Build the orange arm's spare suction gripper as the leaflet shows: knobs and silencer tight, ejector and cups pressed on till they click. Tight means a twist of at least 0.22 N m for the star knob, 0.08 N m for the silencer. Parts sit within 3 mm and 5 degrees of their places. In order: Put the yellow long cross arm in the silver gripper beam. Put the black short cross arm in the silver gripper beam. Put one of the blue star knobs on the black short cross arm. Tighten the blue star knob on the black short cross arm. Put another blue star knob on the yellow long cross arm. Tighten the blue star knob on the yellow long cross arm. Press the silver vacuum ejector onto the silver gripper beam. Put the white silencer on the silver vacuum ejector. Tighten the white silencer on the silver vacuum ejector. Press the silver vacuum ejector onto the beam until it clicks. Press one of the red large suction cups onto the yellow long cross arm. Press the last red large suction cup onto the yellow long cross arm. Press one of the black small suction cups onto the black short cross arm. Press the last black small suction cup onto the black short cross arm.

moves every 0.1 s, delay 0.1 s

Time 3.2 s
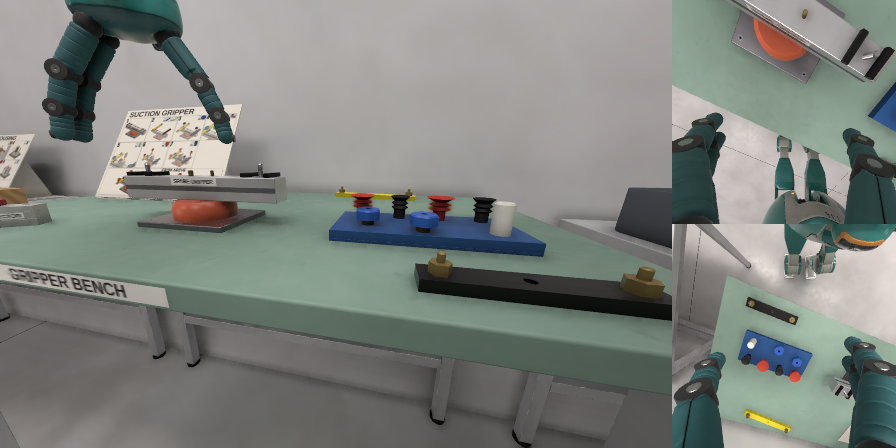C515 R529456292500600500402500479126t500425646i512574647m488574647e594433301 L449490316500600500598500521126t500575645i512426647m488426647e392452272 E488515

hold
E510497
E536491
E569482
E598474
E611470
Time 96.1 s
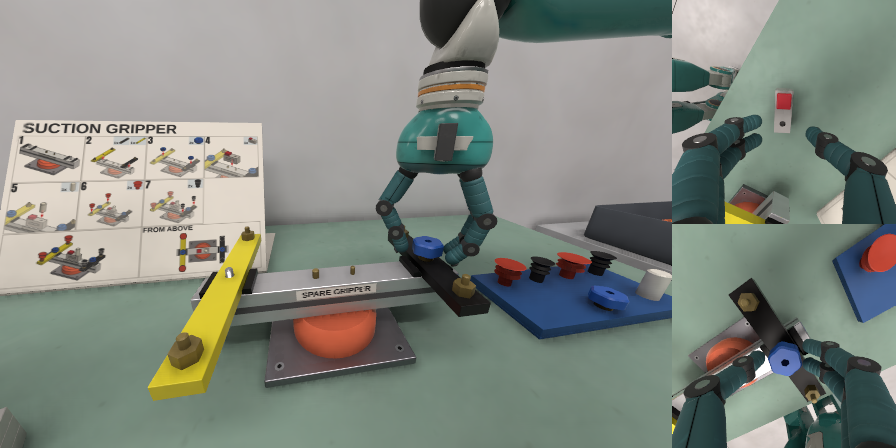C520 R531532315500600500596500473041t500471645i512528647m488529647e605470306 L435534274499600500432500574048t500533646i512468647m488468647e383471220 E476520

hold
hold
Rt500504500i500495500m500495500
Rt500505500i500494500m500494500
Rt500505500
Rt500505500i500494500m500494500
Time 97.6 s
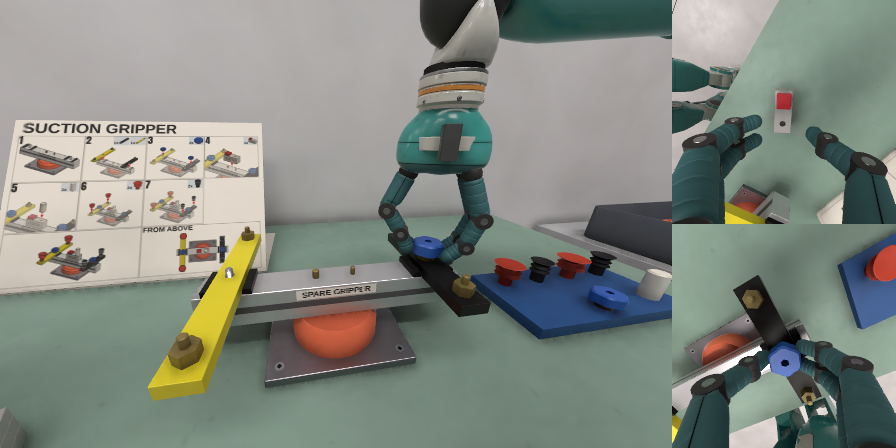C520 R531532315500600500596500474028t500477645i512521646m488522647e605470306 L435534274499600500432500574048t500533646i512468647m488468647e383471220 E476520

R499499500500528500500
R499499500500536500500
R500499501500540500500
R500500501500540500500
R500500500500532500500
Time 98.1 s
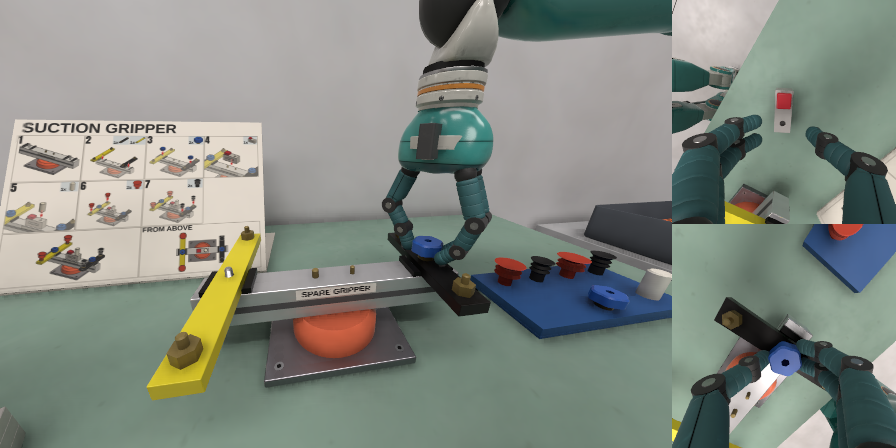C520 R531532315500600500570500428028t500477645i512521646m488522647e605469306 L435534274499600500432500574048t500533646i512468647m488468647e383471220 E476520

R500500500500523500500
R500500500500512500500
R499500500500504500500
hold
hold
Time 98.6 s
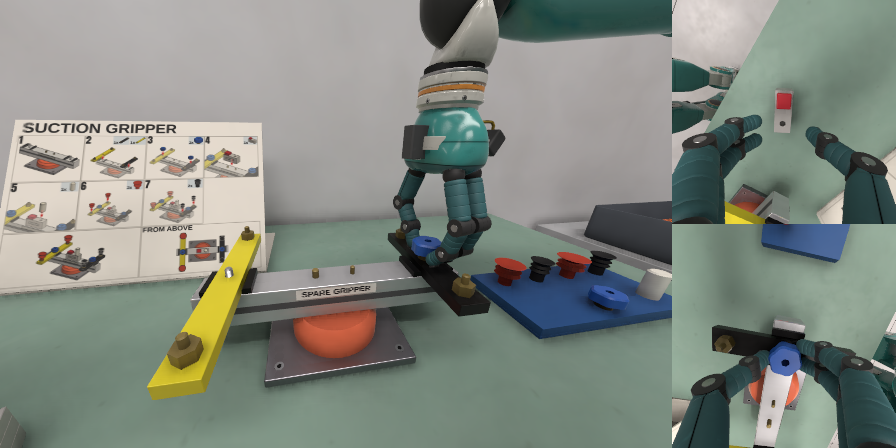C520 R531532315500600500540500408028t500477645i512521646m488522647e605469306 L435534274499600500432500574048t500533646i512468647m488468647e383471220 E476520

R500499500500509500500
R500499501500518500500
R500500501501528500500e500496500
R500500501501536500500
R500499501500540500500
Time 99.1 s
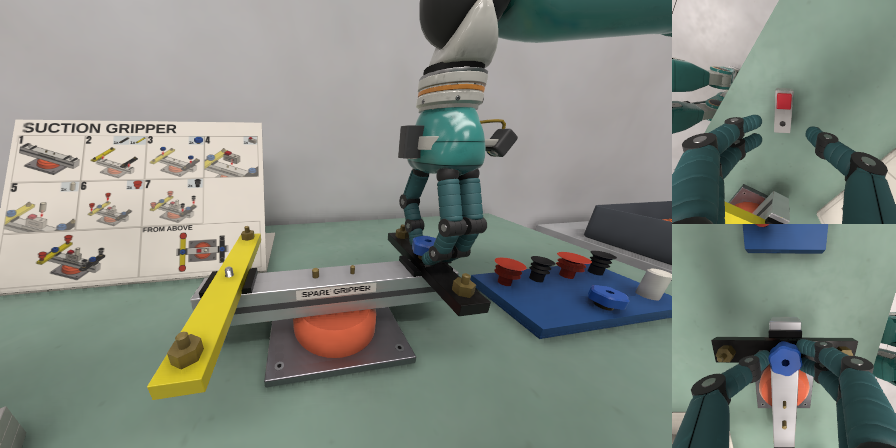C520 R531532315500600500516500401028t500477645i512521647m488522647e605469306 L435534274499600500432500574048t500533646i512468647m488468647e383471220 E476520

R500499501500540500500
R500499501500532500500
R500499501500523500500
R500499501500513500500
hold
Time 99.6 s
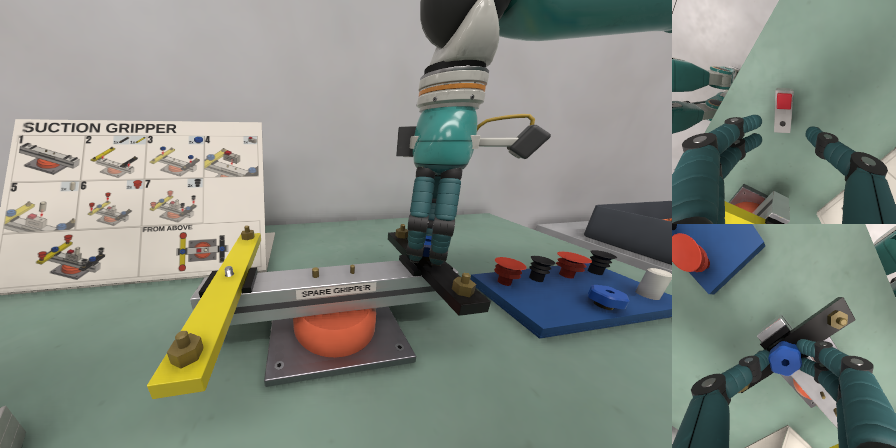C520 R532532315500600499456500410028t500477645i512521647m488522647e605468306 L435534274499600500432500574048t500533646i512468647m488468647e383471220 E476520

hold
R500499501501508500500
R500499501501518500500
R500499501500528500500
R500499501500536500500e500496499
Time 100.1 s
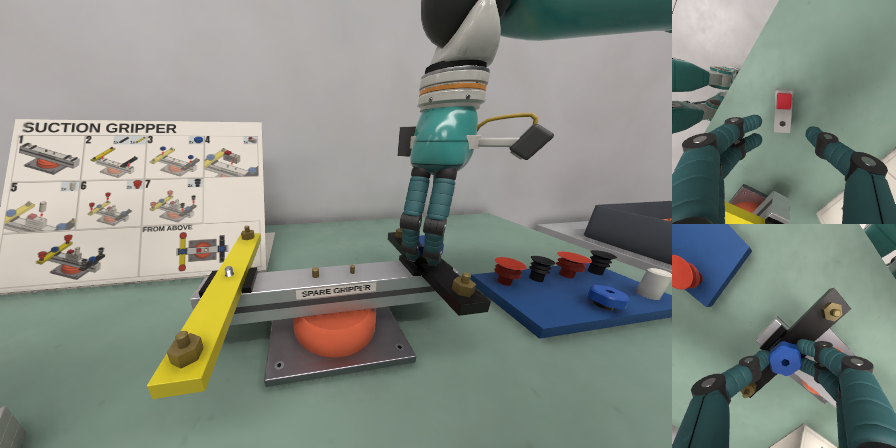C520 R532532315500600500441500419028t500477645i512521647m488522647e605468306 L435534274499600500432500574048t500533646i512468647m488468647e383471220 E476520

R500499500500540500500
R500499500500539500500
R500499501500533500500
R500499501500524500500
R500499501500513500500
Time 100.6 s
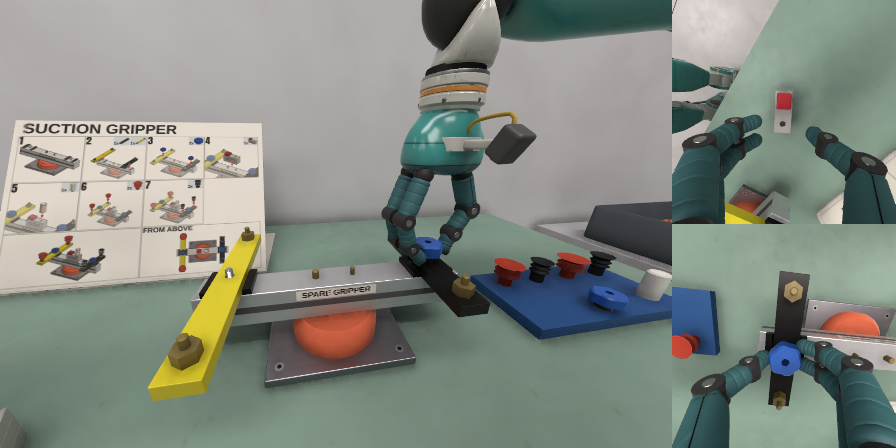C520 R532532315500600499404500473028t500477645i512521647m488522647e606468306 L435534274499600500432500574048t500533646i512468647m488468647e383471220 E476520

hold
hold
R500499500501508500500
R500499500501518500500
R500499500500528500500
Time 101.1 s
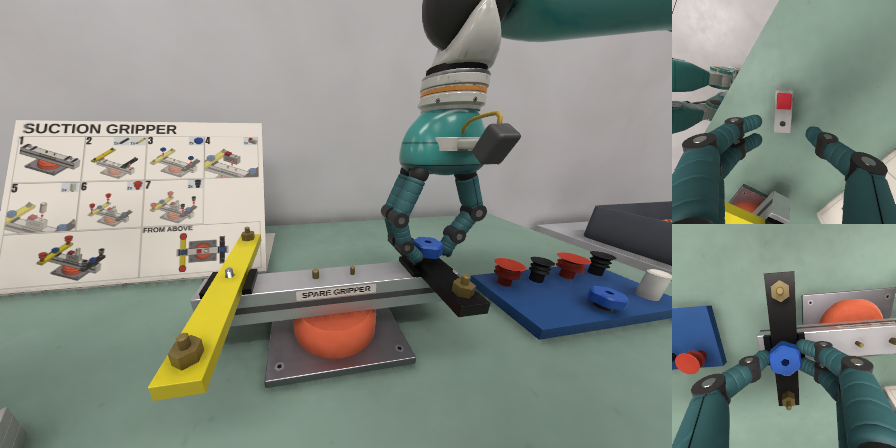C520 R532532315500600500401500489028t500477645i512521647m488522647e606468306 L435534274499600500432500574048t500533646i512468647m488468647e383471220 E476520

R500499501500536500500
R499499501500539500500e499496501
R499499501500539500500
R500499501500532500500
R500499501500523500500
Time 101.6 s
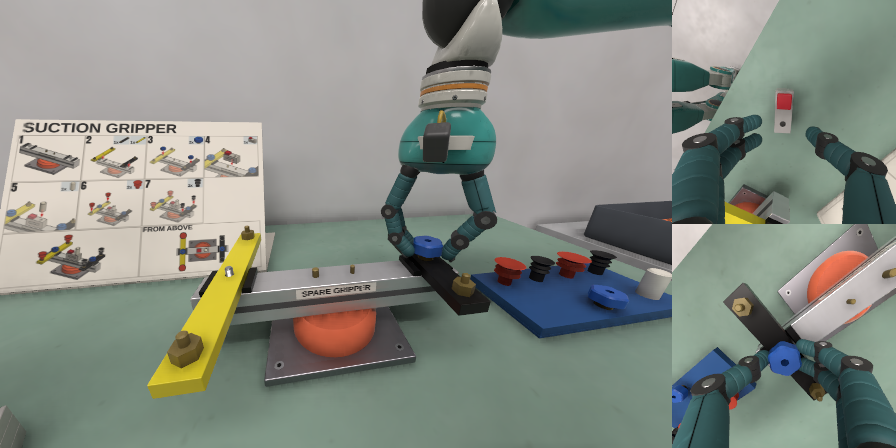C520 R532532315500600500413500550028t500477645i512521646m488522647e606467306 L435534274499600500432500574048t500533646i512468647m488468647e383471220 E476520

R500499501500513500500
hold
hold
R500499501500508500500
R500499500500518500500
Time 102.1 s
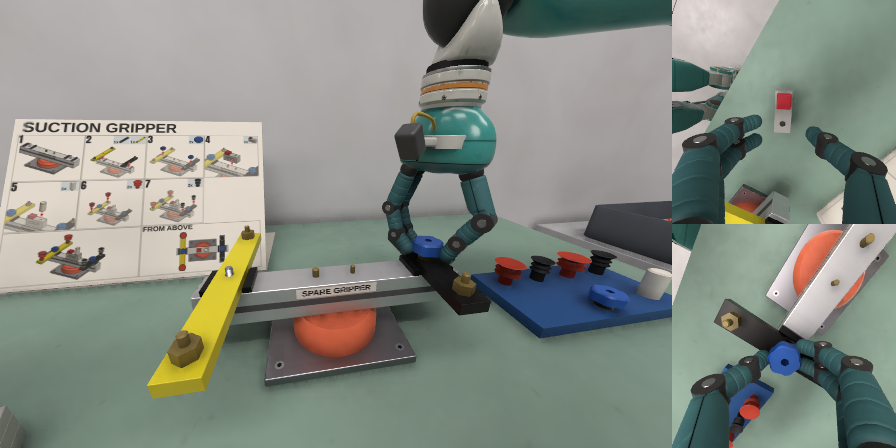C520 R532531315500600500427500568028t500477645i512521647m488522647e606467306 L435534274499600500432500574048t500533646i512468647m488468647e383471220 E476520

R500499500500528500500
R500499501500536500500
R500499501500539500500
R499499501500539500500e499496500
R500499500500532500500
